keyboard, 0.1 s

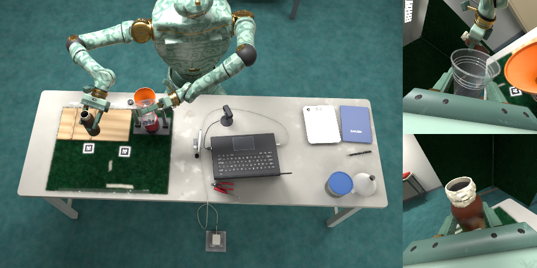R -486 1460 728, -33 34 -88, -93 1 36, 53. L -245 1451 784, -91 10 -39, -10 88 47, 66. Base. Camera 1801, 0 91 42, 100 0 0

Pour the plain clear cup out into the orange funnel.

R> x10 L> w1 x2
